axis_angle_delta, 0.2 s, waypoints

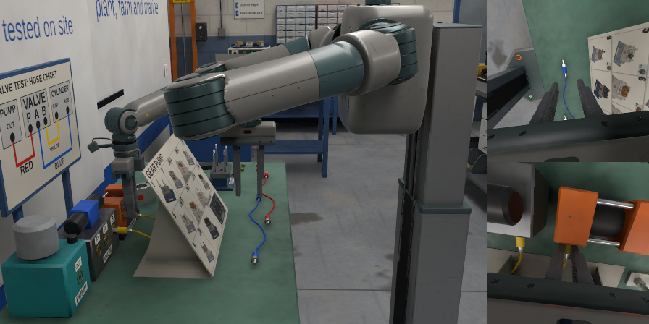R 696 2 73, -3 0 -100, 0 -100 0, 15. L 362 139 187, 0 0 -100, 100 0 0, 40. Base. Camera 307 1303 607, 6 -96 -29, -100 -5 -2

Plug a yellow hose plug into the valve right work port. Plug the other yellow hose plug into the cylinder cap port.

right position: 0.6 -0.2 0.0; rotation: 0.13 -0.99 -0.09 1.8; gripper: 0.1
left position: 0.1 0.0 -0.1; rotation: 0.06 0.52 -0.85 0.1
base: 0.0 0.0 0.0
